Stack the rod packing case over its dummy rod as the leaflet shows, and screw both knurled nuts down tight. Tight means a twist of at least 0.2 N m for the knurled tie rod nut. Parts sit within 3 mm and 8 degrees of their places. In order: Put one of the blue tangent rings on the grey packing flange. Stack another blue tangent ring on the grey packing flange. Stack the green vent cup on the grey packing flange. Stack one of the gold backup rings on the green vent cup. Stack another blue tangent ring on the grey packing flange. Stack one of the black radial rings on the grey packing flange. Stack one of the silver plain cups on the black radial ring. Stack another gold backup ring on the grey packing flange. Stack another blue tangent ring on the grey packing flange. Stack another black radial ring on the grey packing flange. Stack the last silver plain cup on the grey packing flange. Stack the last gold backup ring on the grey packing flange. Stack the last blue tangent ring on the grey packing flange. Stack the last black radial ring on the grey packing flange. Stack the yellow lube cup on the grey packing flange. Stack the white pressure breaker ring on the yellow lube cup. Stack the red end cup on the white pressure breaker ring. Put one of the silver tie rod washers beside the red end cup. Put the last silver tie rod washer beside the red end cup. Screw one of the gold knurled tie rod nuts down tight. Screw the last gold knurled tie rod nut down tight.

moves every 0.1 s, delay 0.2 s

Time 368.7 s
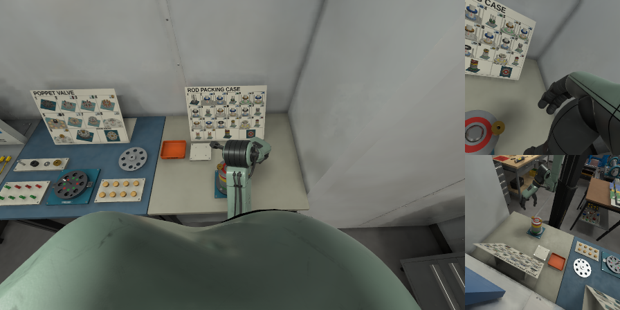C558 R520669347499600500551500586080t519507649i531606650m508606650r487548579e507667253 E534558

R503497499500497500500t500489500i500511500m500510500
Rt500489499m500510500
Ri500504500m500507500
Ri500503499
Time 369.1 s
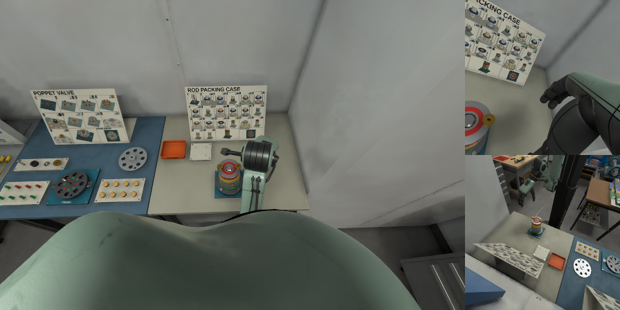C558 R523666345500600500541500591110t519492649i531621650m508620650r487548579e508667253 E534558

hold
hold
Ri500504499
hold
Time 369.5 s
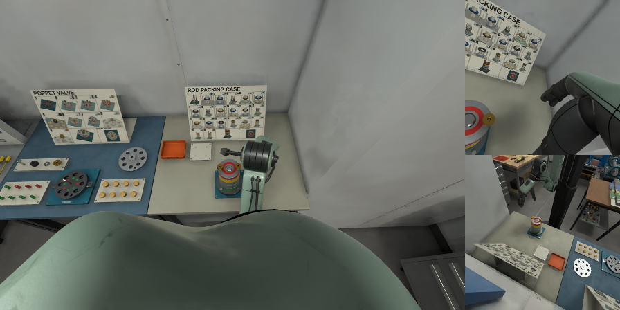C558 R523666345500600500541500591115t519487647i531621650m508625650r487548579e508667253 E534558

hold
hold
hold
hold
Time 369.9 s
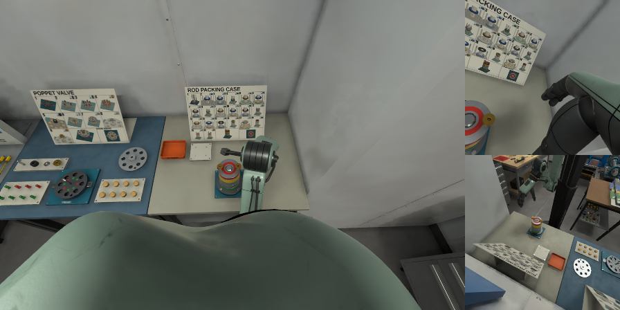C558 R523666345500600500541500591115t519487647i531625649m508625650r487548579e508667254 E534558

hold
hold
hold
hold
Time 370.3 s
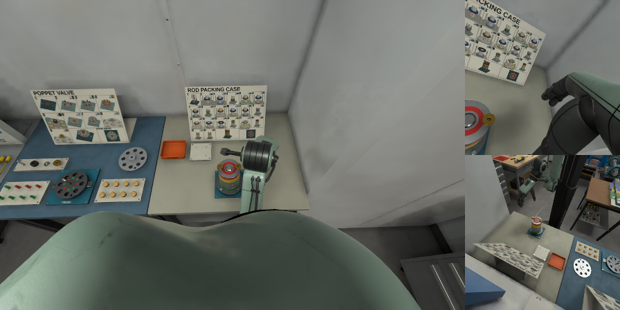C558 R523666345500600500541500591115t519487647i531625649m508625650r487548579e508667253 E534558

hold
hold
hold
hold
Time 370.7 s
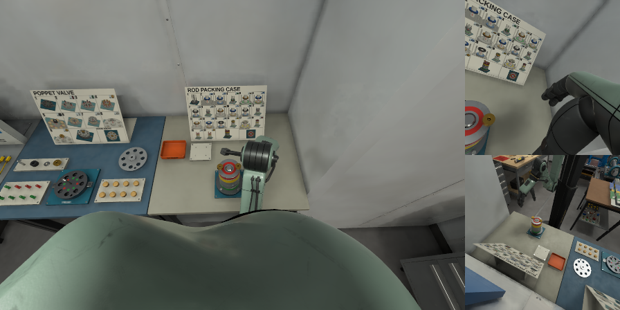C558 R523666345500600500541500591115t519487647i531625649m508625650r487548579e508667253 E534558

done
